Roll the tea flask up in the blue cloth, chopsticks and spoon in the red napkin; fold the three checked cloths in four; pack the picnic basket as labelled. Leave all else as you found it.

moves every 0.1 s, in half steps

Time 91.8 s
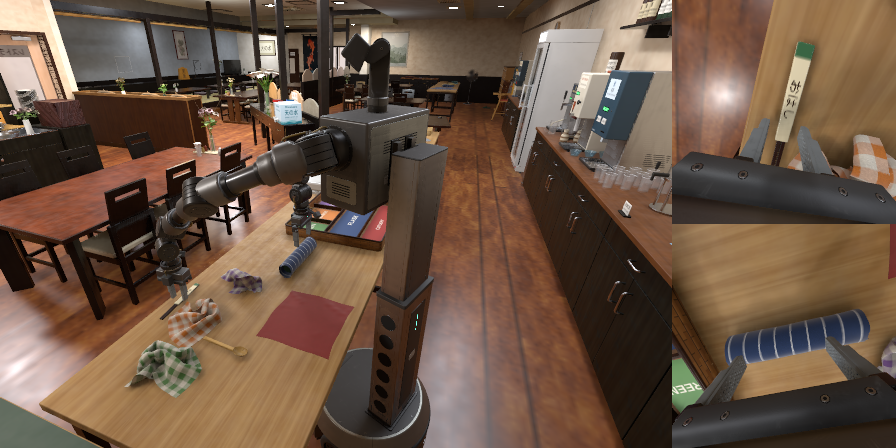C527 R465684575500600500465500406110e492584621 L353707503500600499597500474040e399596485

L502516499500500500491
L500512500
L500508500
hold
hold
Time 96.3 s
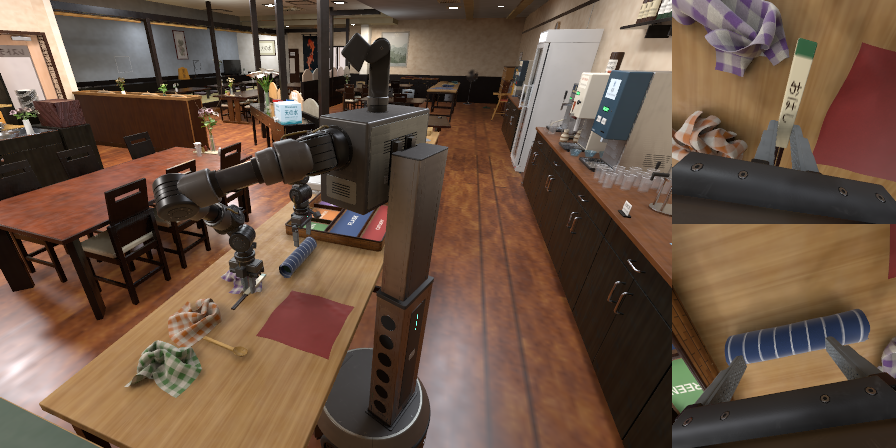C527 R465684575500600500465500406110e492584621 L426691493499600500594501467019e398583452

L592516469e515544490
L593518466
L590518465499502498500
L593518466
L592518471502502499500
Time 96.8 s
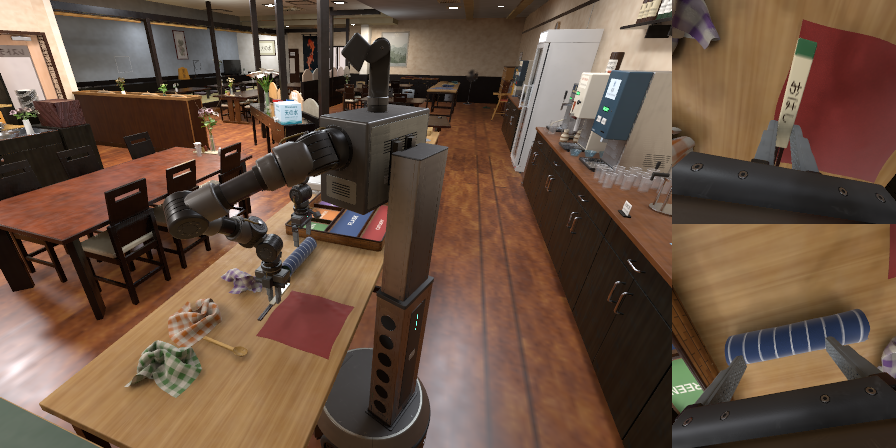C527 R465684575500600500465500406110e492584621 L450696485500600499594500466019e402595451

L592516471
L591516470500502500500
L594516468e533564506
L591516470500502500500e540562495
L574512477
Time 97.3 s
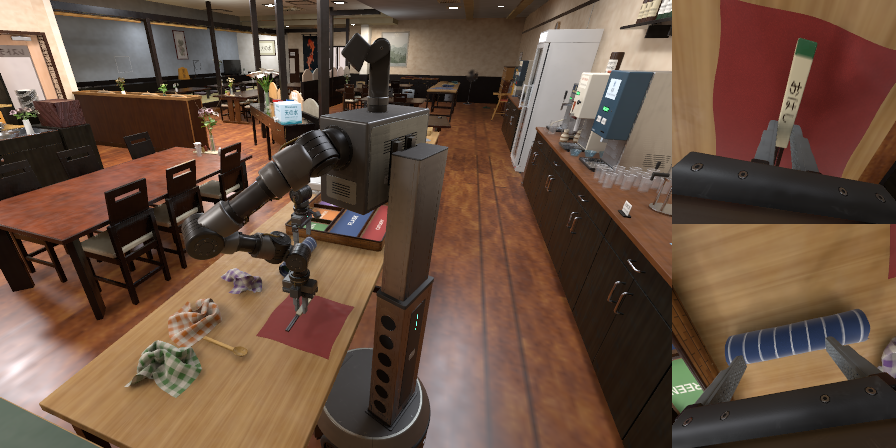C527 R465684575500600500465500406110e492584621 L473700477500600499593500465019e410611452

L555510485
L530506491
hold
hold
hold
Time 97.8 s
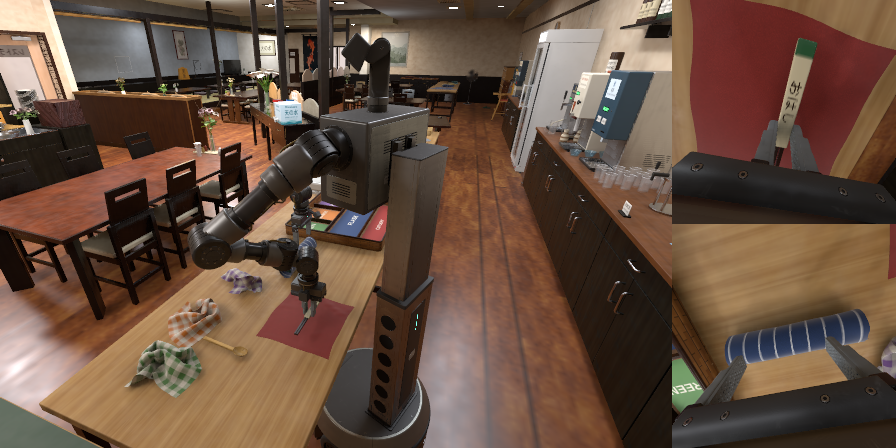C527 R465684575500600500465500406110e492584621 L478701476500600500593500464019e415616447

hold
L501508502
L501518502
L502526503
L502528506
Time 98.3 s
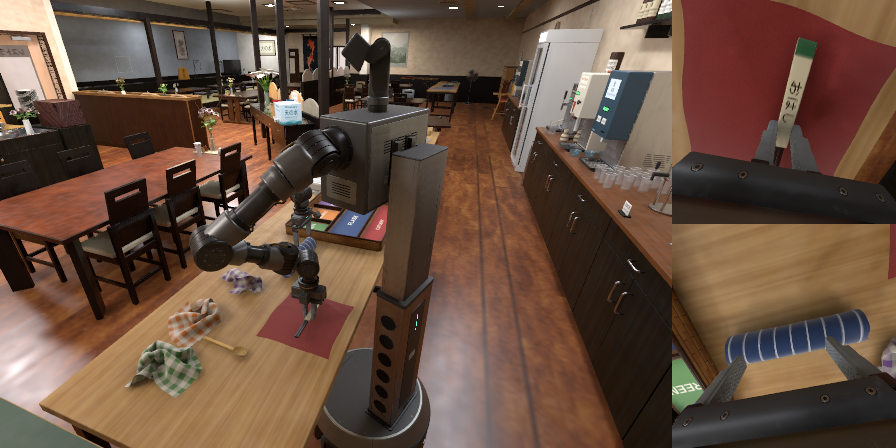C527 R465684575500600500465500406110e492584621 L479706476500600499593500464019e416617446

L502524506
L499516503500500500504
L501510502
L502508499500500500515
L502504499500500500503
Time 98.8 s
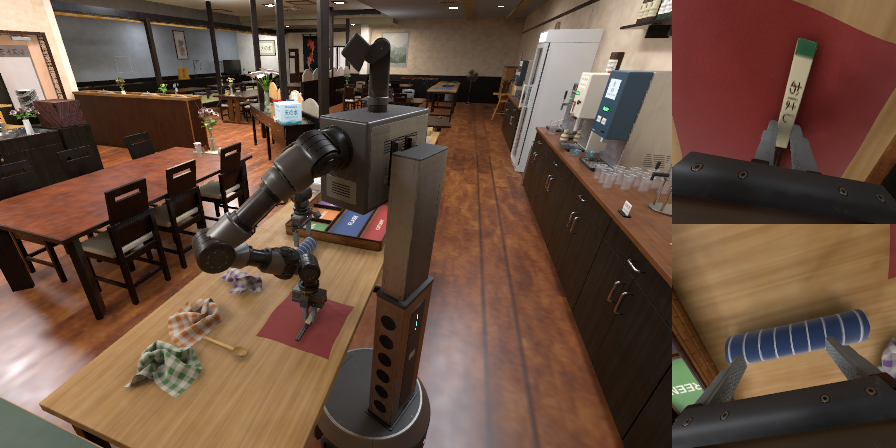C527 R465684575500600500465500406110e492584621 L479709477500600500593500464019e418618446

L502500499500500500511
hold
hold
hold
hold
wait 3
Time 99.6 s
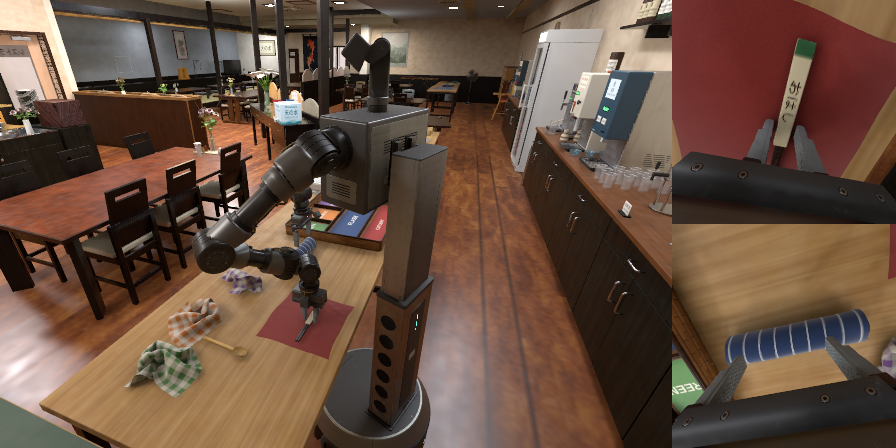C527 R465684575500600500465500406110e492584621 L479709477500600500593500464030e418619446

L499494498500500500504
L498484497500500500503
L496474498
L494468499
L484468494500494500500
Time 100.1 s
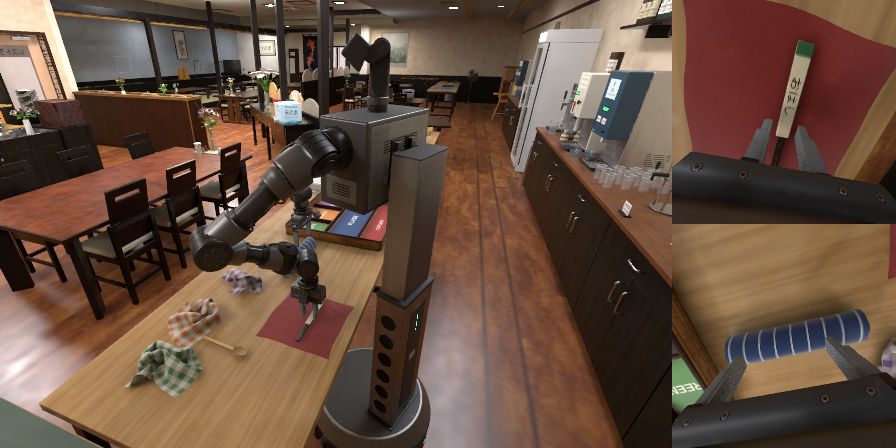C527 R465684575500600500465500406110e492584621 L478704476500600500593500464033e416616445

L472470487500484500500
L458476480500474500500
L445482477500468500503
L440486476500464500500
L439486478500464500500
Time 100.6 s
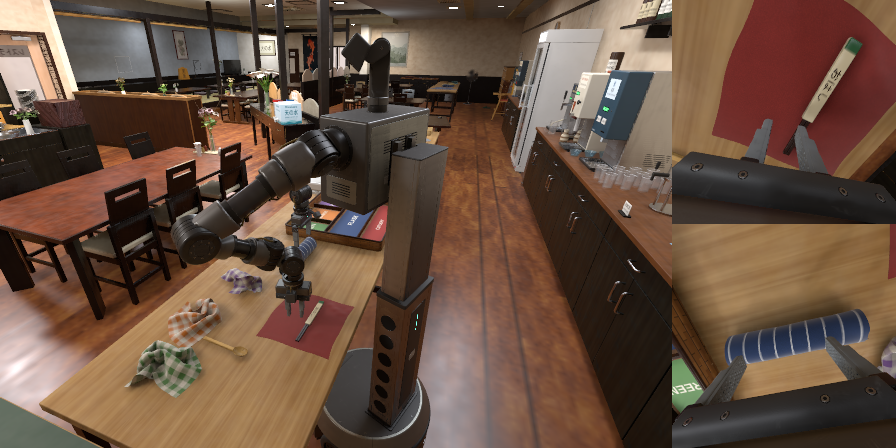C527 R465684575500600500465500406110e492584621 L467699471500600500599500487033e413604435

L441484477500464500500
L440482476500464500500
L440486473500464500500e497442463
L443490473500466500500e499448470
L445494477498466501500e504456471
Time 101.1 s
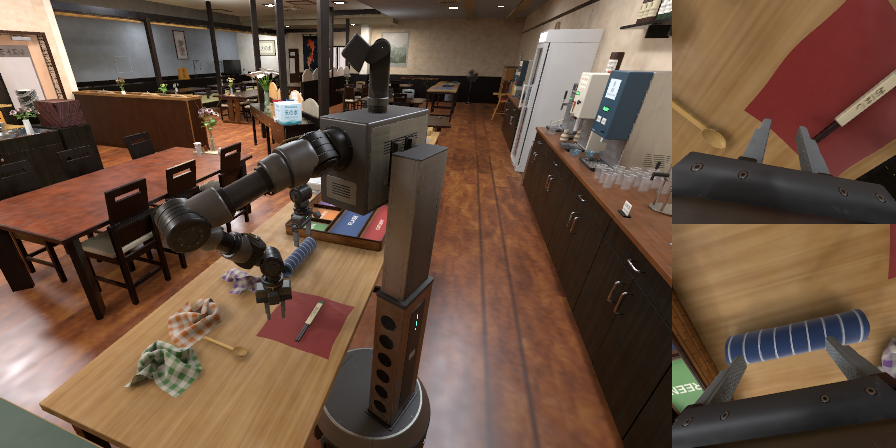C527 R465684575500600500465500406110e492584621 L452695465500600500598500518036e412589424

L448496477498466501504e508464473
L448498480500466500500e506468477
L448500480500466500500e507470478
L448498480500468500500e508472480
L448498480500468500500
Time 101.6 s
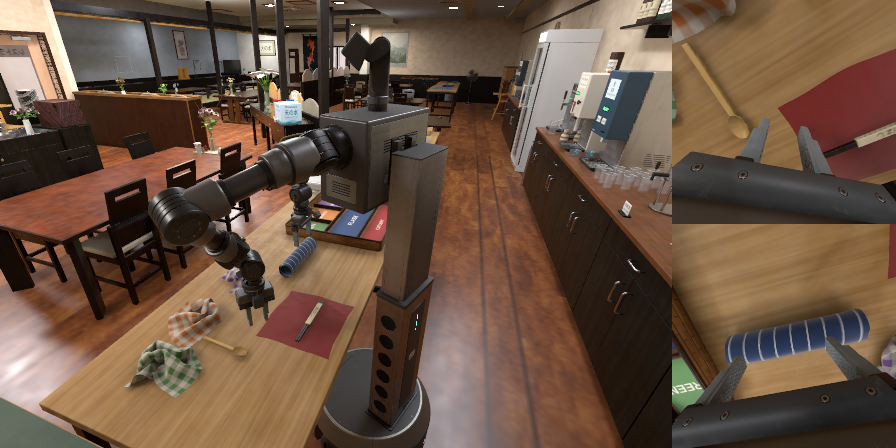C527 R465684575500600500465500406110e492584621 L437695459500600500587500549040e414580418

L448500480500466500500
L448498480500466500500
L449500482500466500503
L450500480500468500500
L452500479498468501500
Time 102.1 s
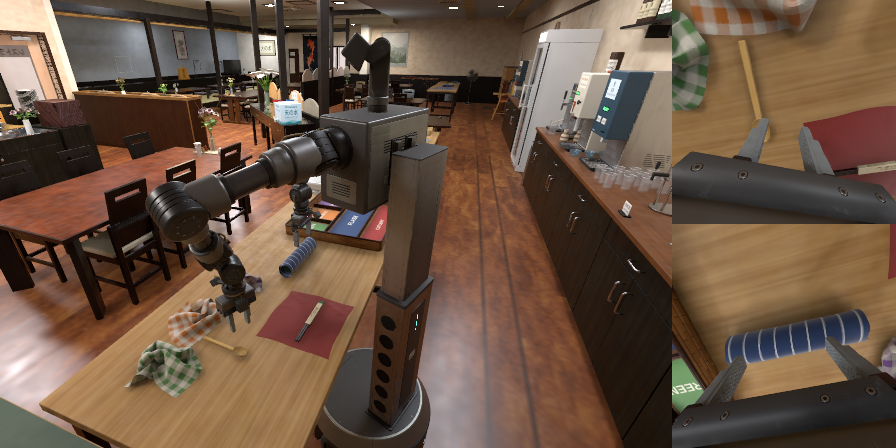C527 R465684575500600500465500406110e492584621 L424695453501600500568500573043e416575415

L449498482498466501497
L449496482501466502500
L450496480500468500500
L460498484500474500500
L470500489500482500500
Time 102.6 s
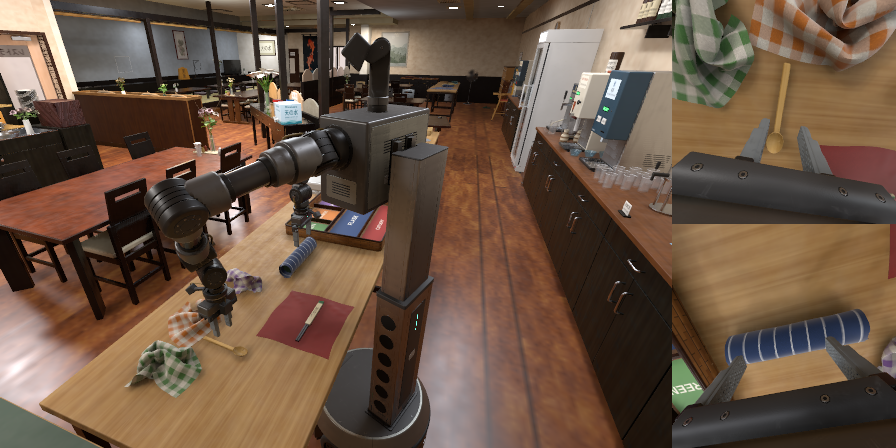C527 R465684575500600500465500406110e492584621 L412694449501600500548500588040e417573413

L484500494500490500500
hold
hold
hold
hold
L503512498500500500496
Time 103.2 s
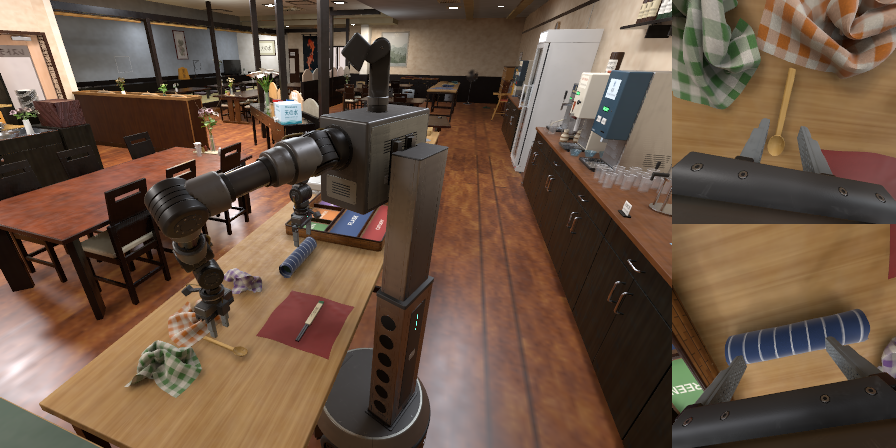C527 R465684575500600500465500406110e492584621 L410694448501600500544500590040e417573413

L505524497500498500493
L508538494
L513546494500498500500
L512546492
L508536494500498500500
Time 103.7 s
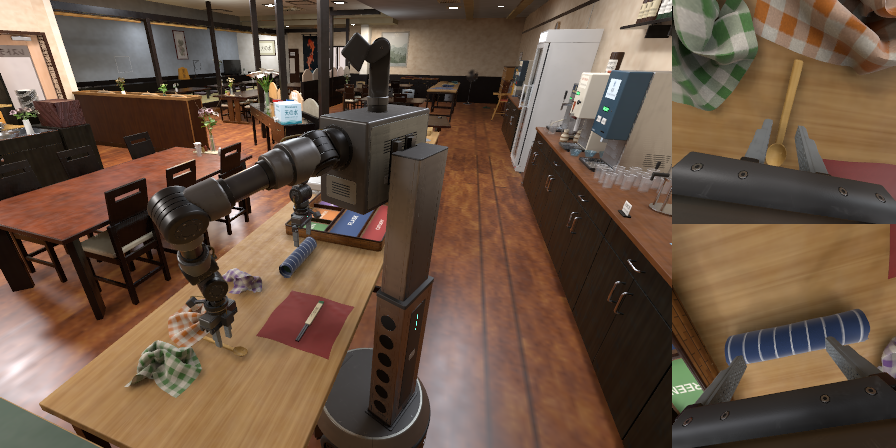C527 R465684575500600500465500406110e492584621 L413704446501600500542500591033e415579417

L505522497
L502516499
L500512500
L500512500501500502491
L500510500e494504509
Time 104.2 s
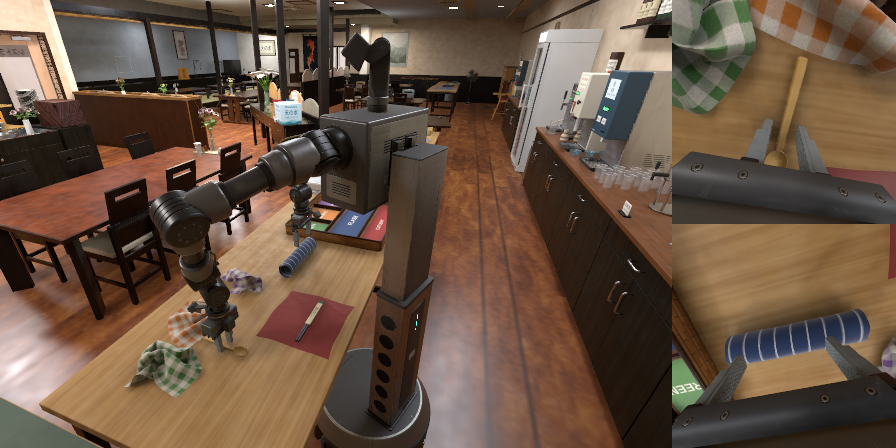C527 R465684575500600500465500406110e492584621 L413709446500600500542500591033e414582419

L502508499
hold
hold
hold
L500500500498500501492
hold
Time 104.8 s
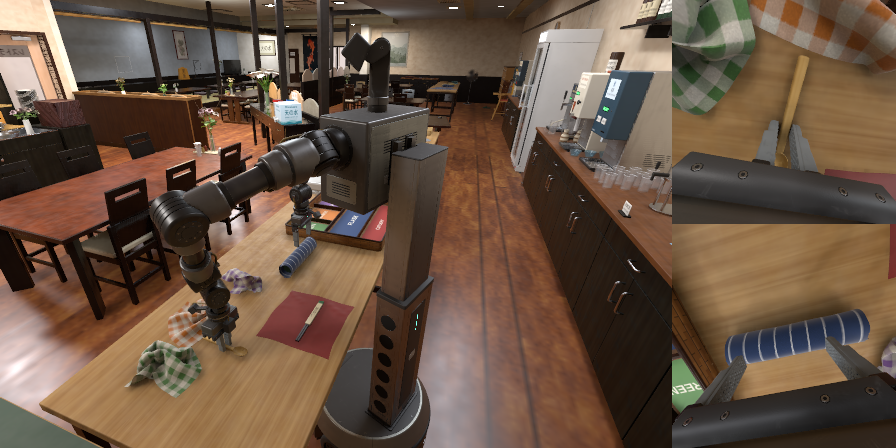C527 R465684575500600500465500406110e492584621 L413709446500600500542500591016e414582420

hold
L501498502
L501498502500500500494
hold
hold
hold
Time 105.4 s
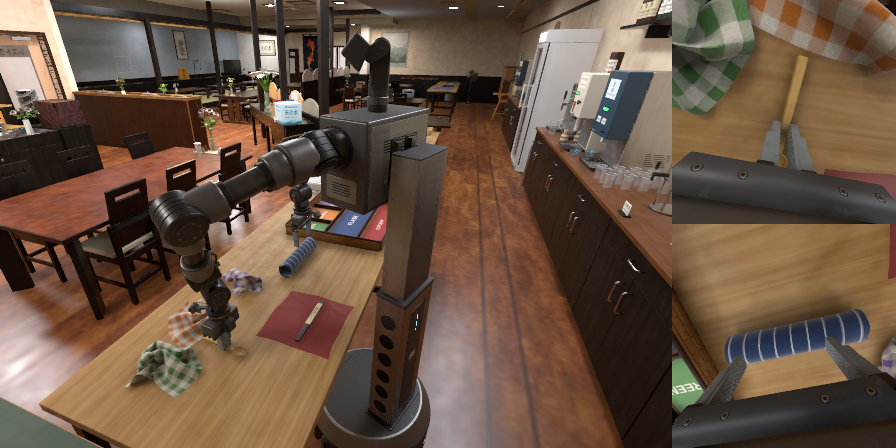C527 R465684575500600500465500406110e492584621 L413709446500600500542501591011e413582420

L500500500500500500495
hold
hold
L502500499500500500504
L502500499500500500490
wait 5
L500494500
L501486502
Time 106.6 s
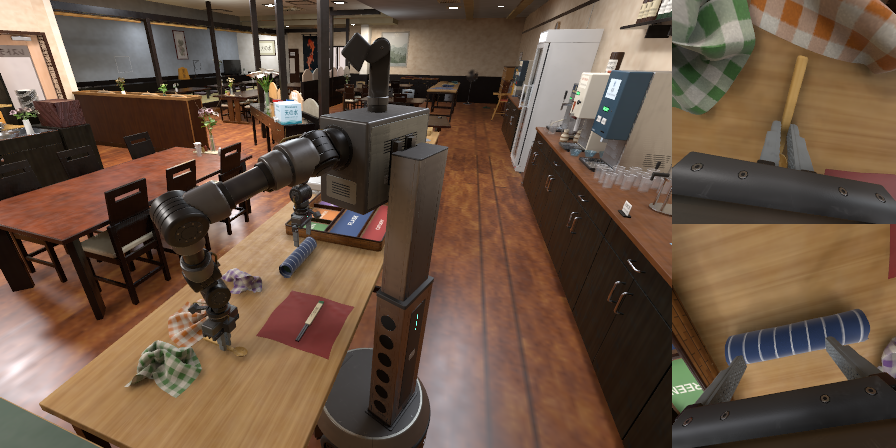C527 R465684575500600500465500406110e492584621 L413709446500600500542500591011e414582420

L501476502
L504472502
L512472507502506499500
L521474510500516500500
L533482516500524500500
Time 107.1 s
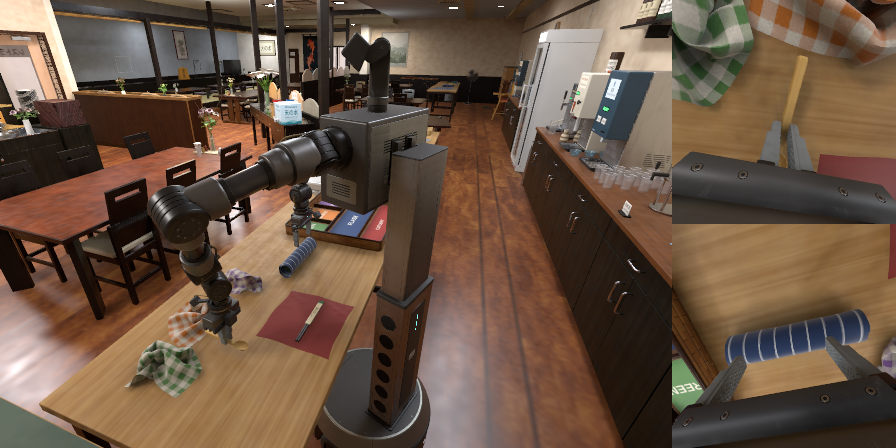C527 R465684575500600500465500406110e492584621 L415703447500600500546500589011e415578416

L542488520500532500500
L545490520499534498500
L546490522499534498500
L545490523500534500500
L545492523500536500500
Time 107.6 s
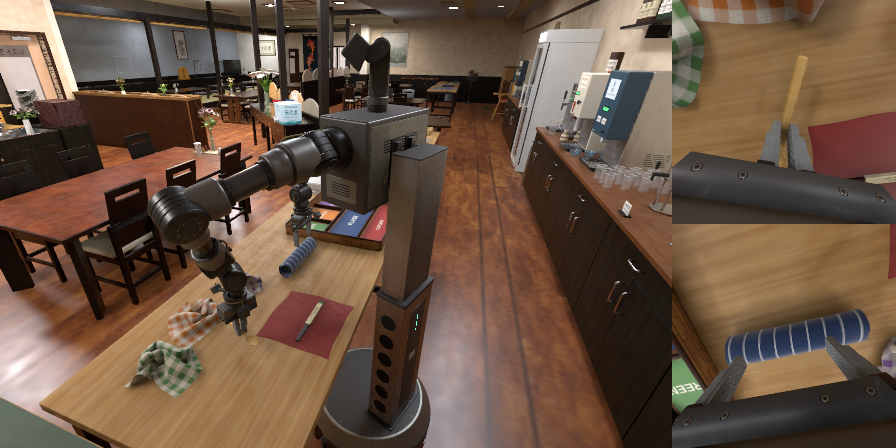C527 R465684575500600500465500406110e492584621 L426700453500600499570500571011e415579417

L545492523500536500500
L546490522500536500500
L550492520500534500500
L555494521500534500500
L558500521500534500500
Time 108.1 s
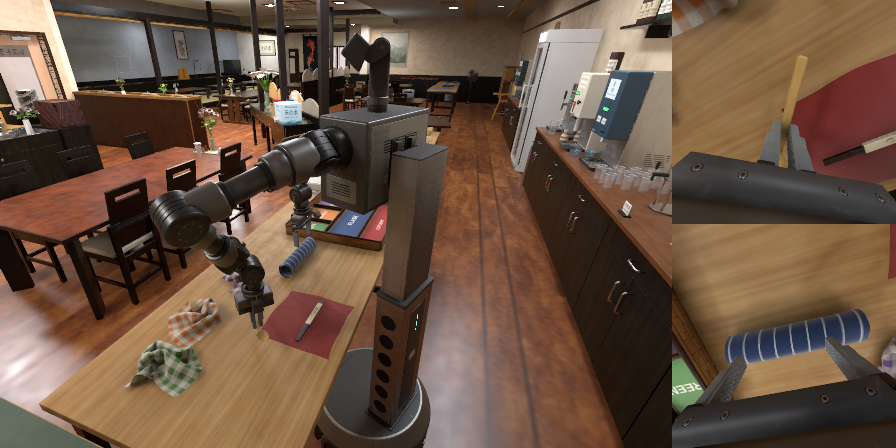C527 R465684575500600500465500406110e492584621 L439698458500600499589501546011e414583419

L558502521502534499500e491530526
L561504522502534499500e490534528
L558504521500534500500e495538528
L562504521500536500500
L563502522500536500500
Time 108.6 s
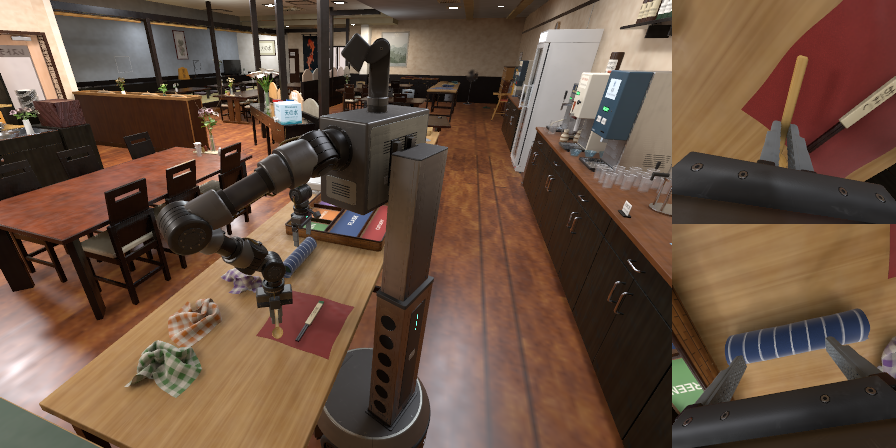C527 R464684575500600500465500406110e492584621 L452699463500600500598500520011e413592425

L565502521500534500500
L563502518500534500500
L563502518500534500500
L563502518500534500500
L564504519500534500500
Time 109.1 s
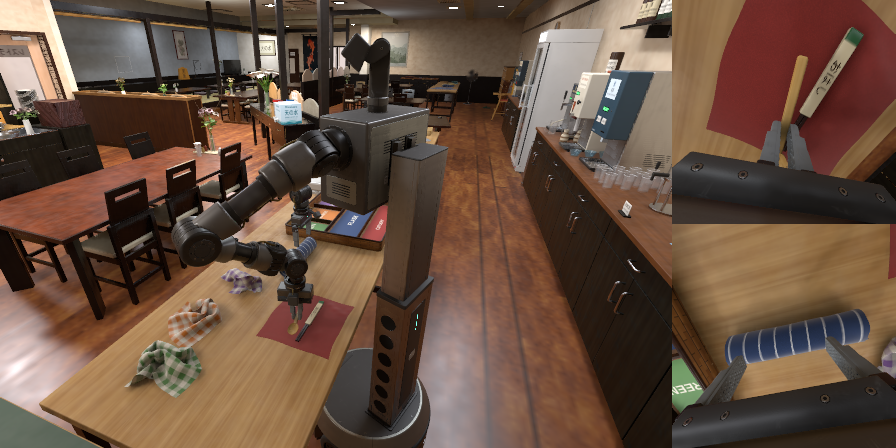C527 R465684575500600500465500406110e492584621 L470699469500600500599500485011e415605432

L562504521500534500500
L552508516500528500500
L538512513500520500500
L521516510
L510520508502504499500
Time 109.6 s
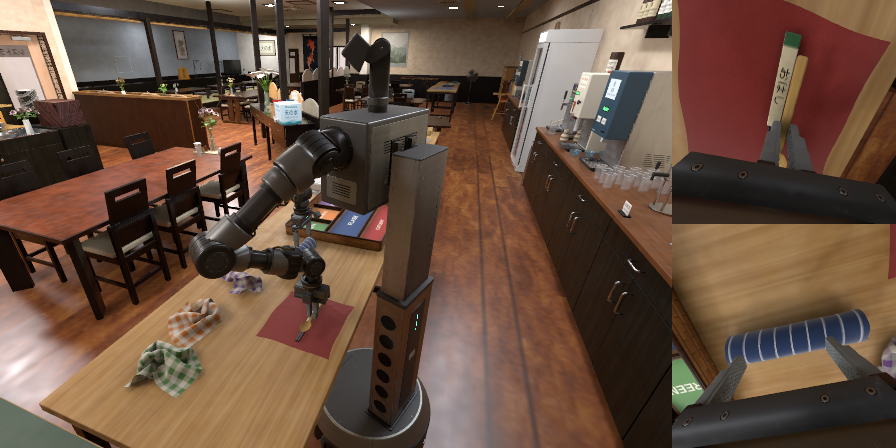C527 R465684575500600500465500406110e492584621 L482702473500600499594500465011e421616436

L505522504
L503522505
L505516504
L504512502
hold
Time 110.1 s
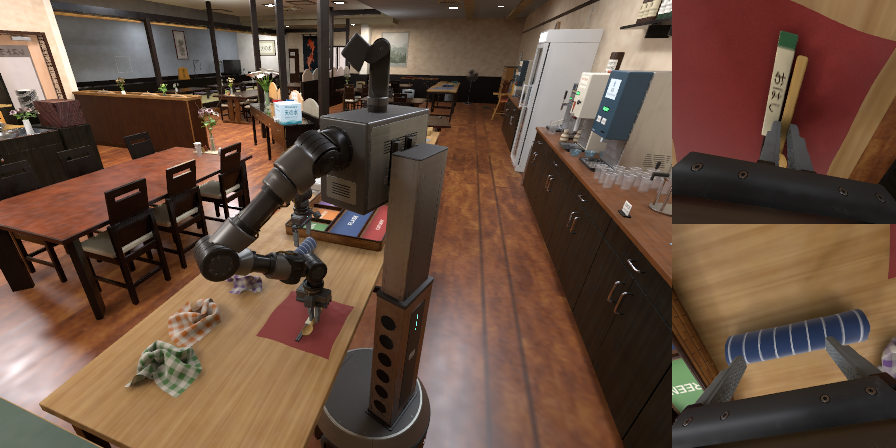C527 R465684575500600500465500406110e492584621 L483707474500600500593500464011e423619437

L500502500
hold
hold
L500502500
L498502501498500501514
L498502501
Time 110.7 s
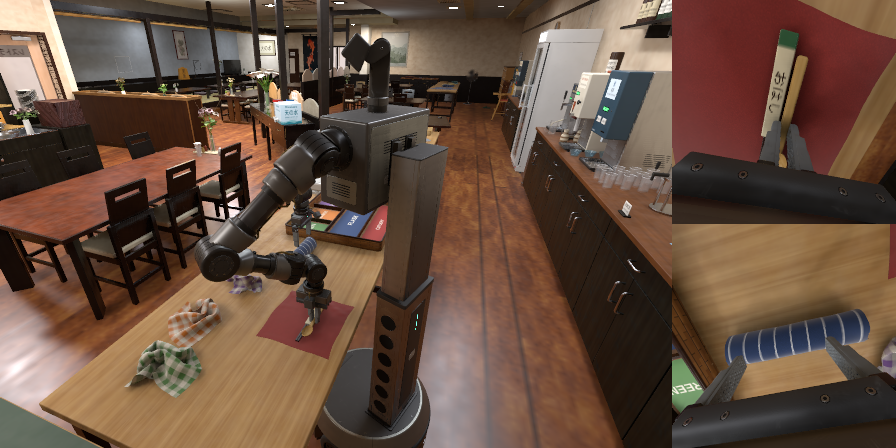C527 R465684575500600500465500406110e492584621 L483707474500600499593500464011e423619438

L498502501500500500503
L500502500
hold
hold
L501500502500500500504
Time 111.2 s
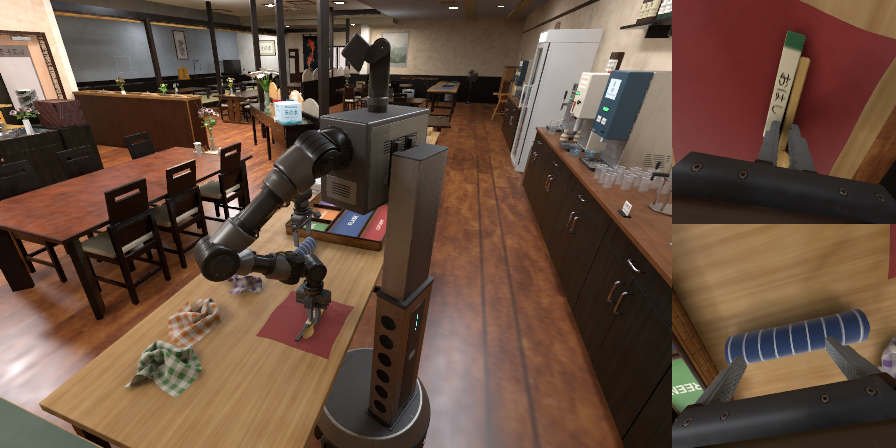C527 R465684575500600500465500406110e492584621 L482708474500600499593500464014e423619438

hold
L500500500500500500507
hold
L502498499
L502494499
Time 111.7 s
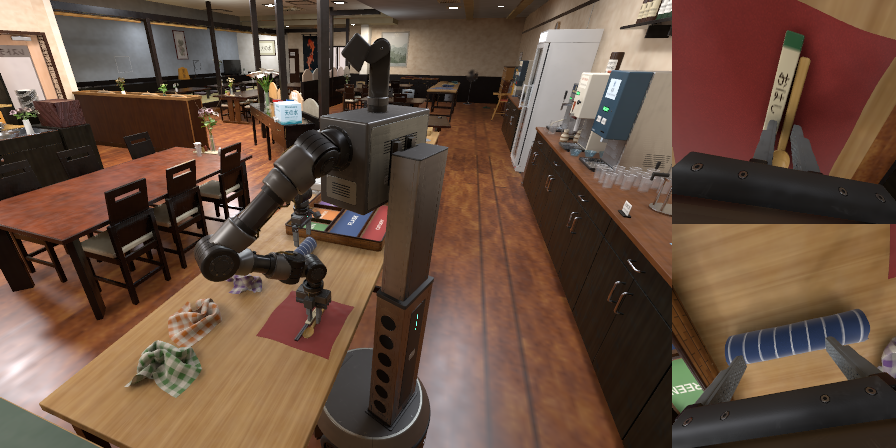C527 R465684575500600500465500406110e492584621 L483707474500600500593500464021e423619438

L501488497500500500503
L498480497
L497472495500500500506
L494466487
L493464476500500500506
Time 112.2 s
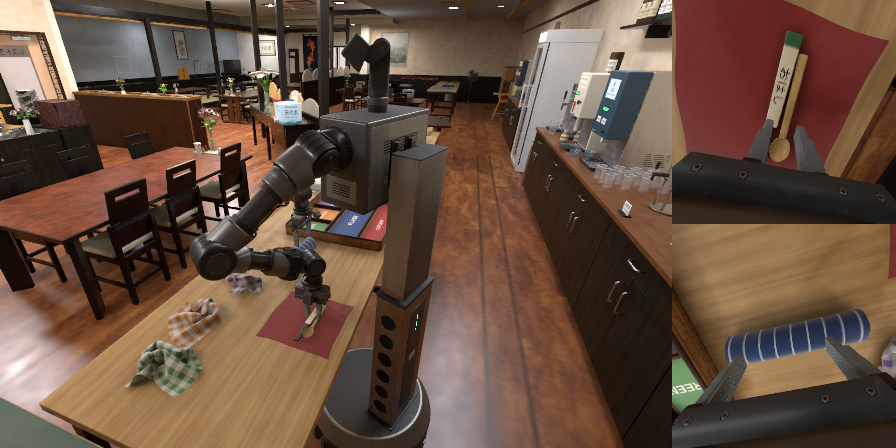C527 R465684575500600500465499406110e492584621 L482701472500600499593499464035e422616434

L488460457e538460406
L481458447e547452395
L477464448e536450415
L477476462e517458450
L486490483e507478478
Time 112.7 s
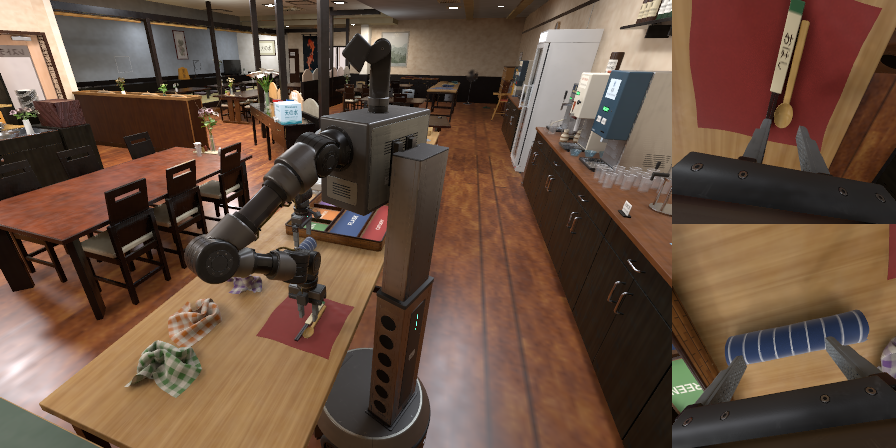C527 R465683575500600500465500406110e492584621 L478693461500600499593500464036e429605415

Le504492492
hold
hold
hold
L500500500
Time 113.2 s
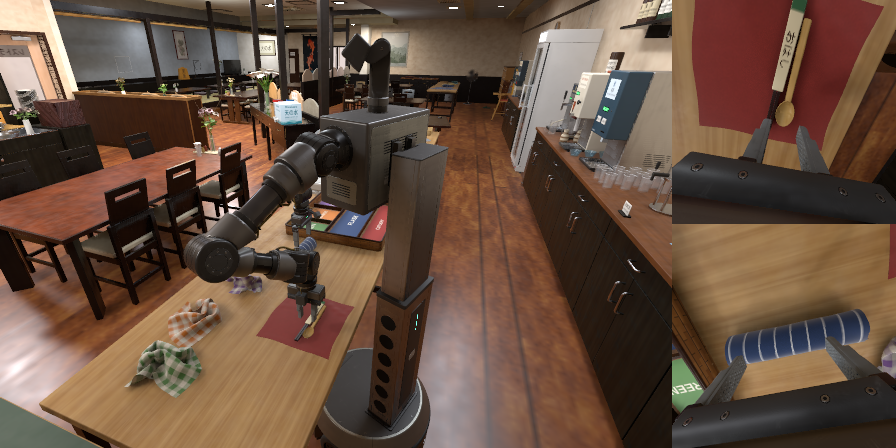C527 R465684575500600500465500406110e492584621 L478692461500600500593500464036e429604414

hold
B499500494
B496500485
B493500473
B491500463
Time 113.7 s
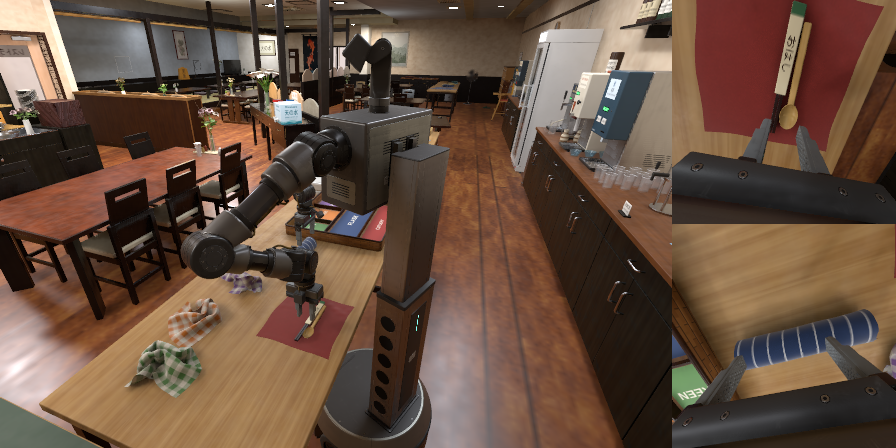C527 R469684578500600500460500409110e497584622 L476693463500600500591500459036e426604418

R504498502 B489501452
L499500503 B486501444
B484501437
B483501431
B482501425
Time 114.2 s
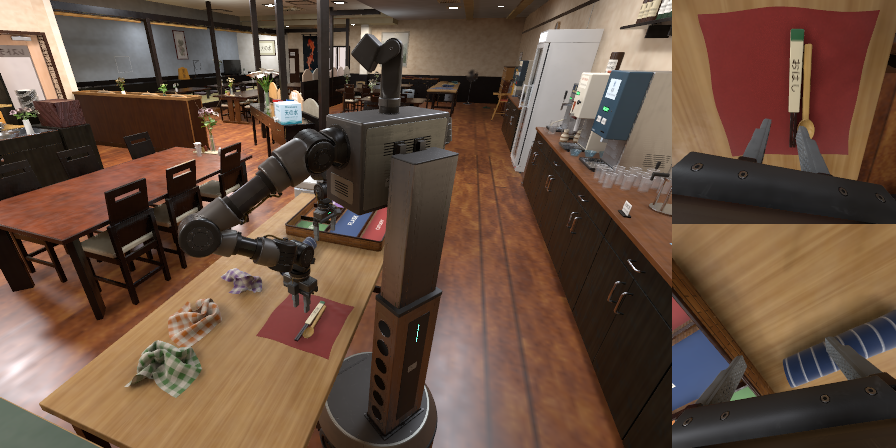C527 R492684587500600500440500420110e527584624 L472693474500600500579500439036e413604441

B481501423
B481501422
B481502420
B481502422
B482501427
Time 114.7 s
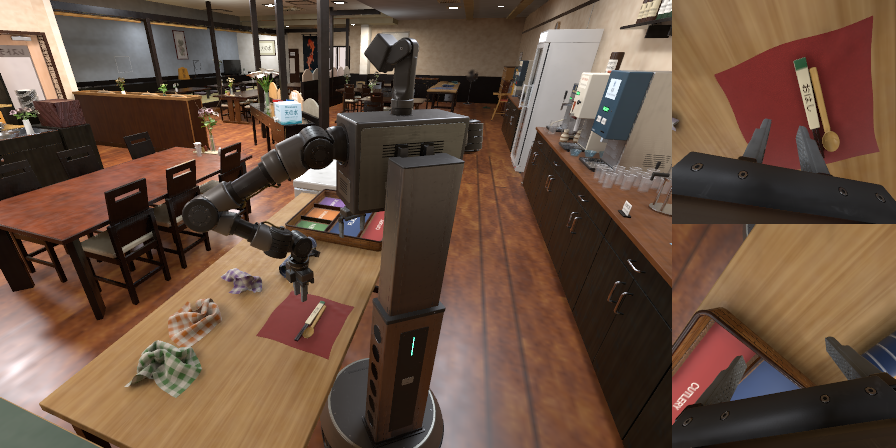C527 R522684591500600500419499442110e567584615 L470693489500600500558500419036e404604474

B483501433
B484501436
B486501443
B488501452
B491501463
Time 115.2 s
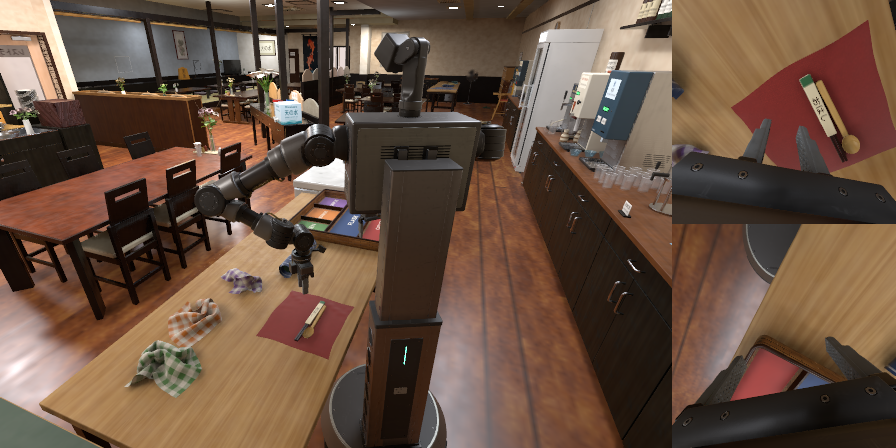C527 R545684588499600500408499460110e595584601 L472693499500600500539500408036e404604501

L500500500 B493500473
B496500483
R497500499 L499500498 B497500493
B491500499
B477500500
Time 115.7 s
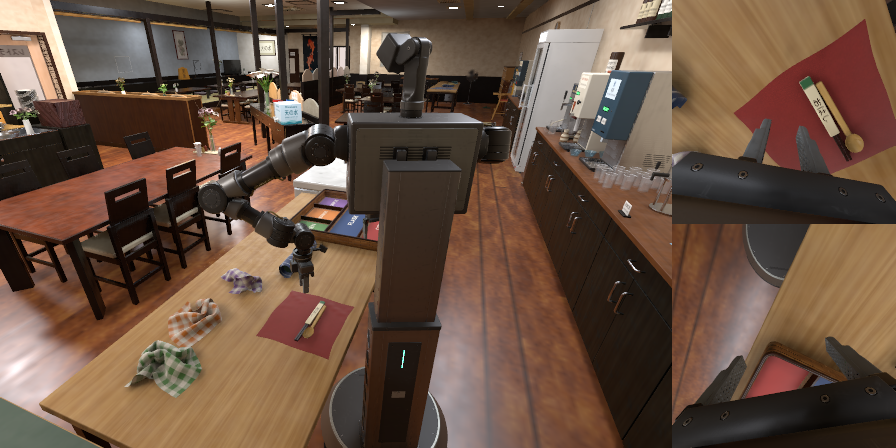C527 R548684585499600500407499464110e601584595 L472693500500600499536499407036e405604505

B463500500
L499498488503500501500 B452500501
L500498490 B445500501
B443500501
B446500501
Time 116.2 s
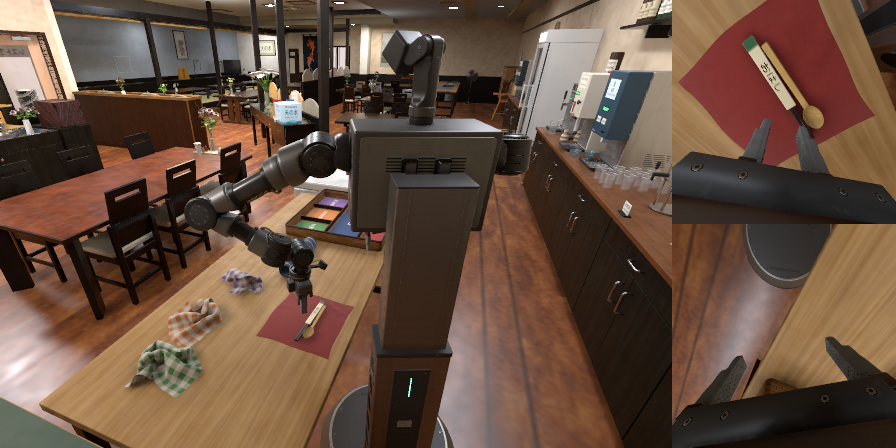C527 R549683558499600500407500464110e601584570 L473692473500600500535500406036e405604478

B453500501
B464500500
B478500500
B492500501
B500500506
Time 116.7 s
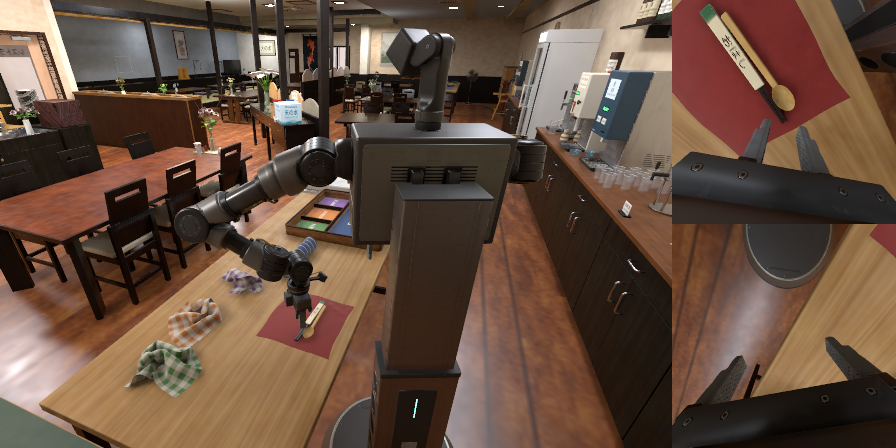C527 R549683542499600500407500464110e601584553 L473692456500600501536501407036e406604461

B501500513
B500500522
R497498495 L500500493 B500500531
B500500539
B500500547
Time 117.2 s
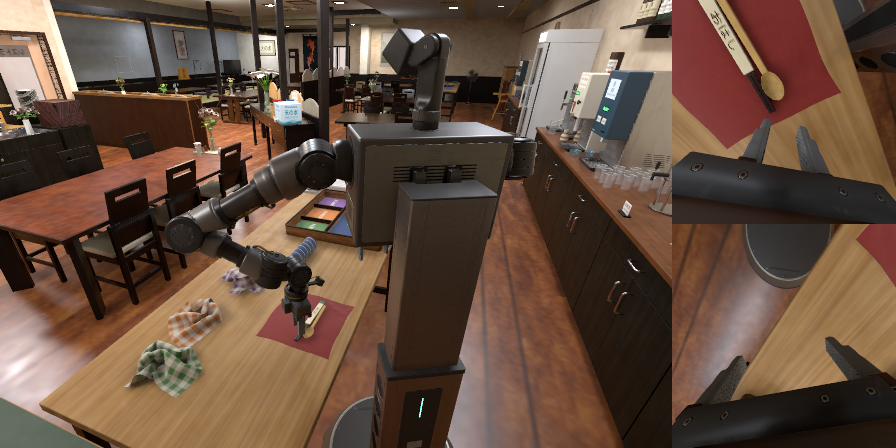C527 R538683541499600500411500454110e590584557 L472692447500600500546500411036e405604447

B500500554
L499500503 B500500560
B500500565
B500500570
R499498496 B500500574
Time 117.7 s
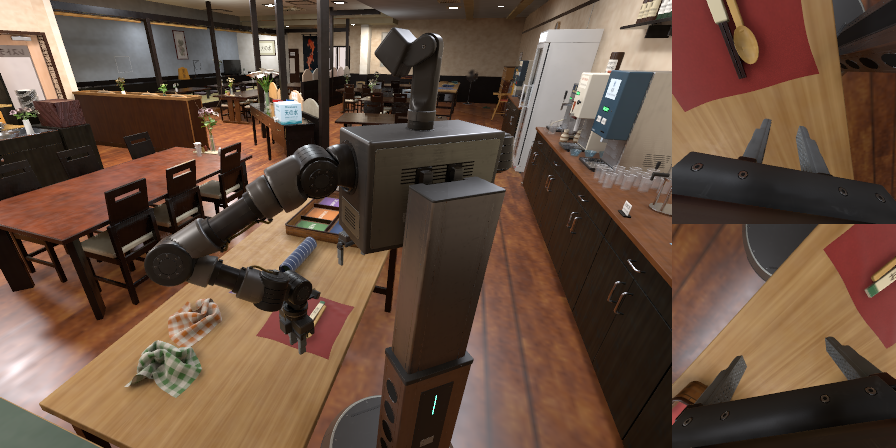C527 R515684535500600500425500434110e564584562 L474692427500600500566500425036e408604412

B500500579
B500500581
B500500582
L502500499 B500500581
B500500582
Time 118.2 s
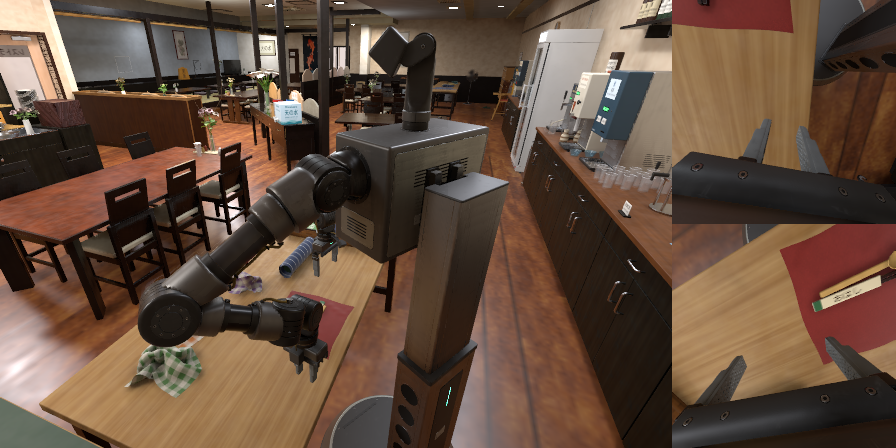C527 R489684518500600500449500414110e528584559 L483693403500600500586500448036e425604369

B500500581
B500500579
B500500577
B500500574
B500500568
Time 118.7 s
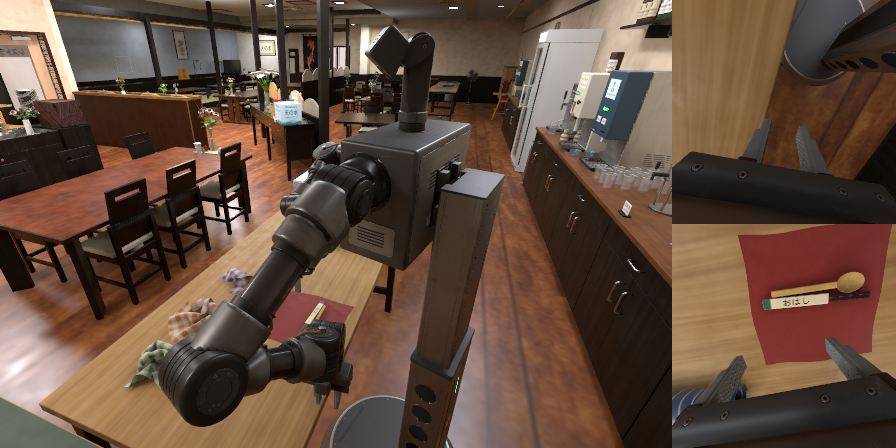C527 R473684498500600500473500404110e495584546 L496693386500600500596500473036e453605335

B500500563
B500500558
B500500551
B500500543
R499500503 B500500536
